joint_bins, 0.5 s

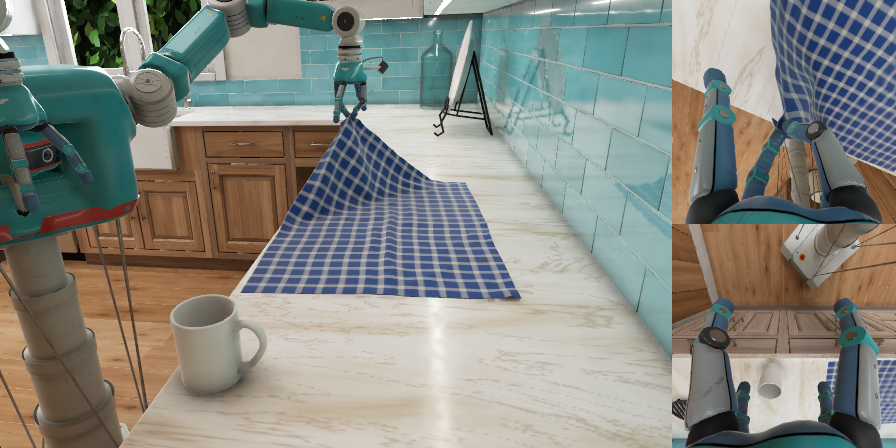R joints 106 28 -70 84 107 -97 -10, 418 1 233, 0 0 -100, 0 100 0, 126, tips 0 -73 123, 72 0 123, 0 72 123, -72 0 123. L joints 49 138 -76 85 -55 81 -13, 143 730 216, -4 2 -100, 89 45 -2, 0, tips 0 7 123, 80 0 120, 0 -6 123, -75 0 122. Torso joints 478. Camera 1141 -23 401, -77 53 -36, 58 81 -3

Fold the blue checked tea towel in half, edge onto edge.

128 128 128 128 128 128 128 255 128 128 128 128 128 128 128 128 128 128 128 128 119 91 219 130 91 184 151 1 128 128 128 128 128 128 128 128 129 128 128 128 128
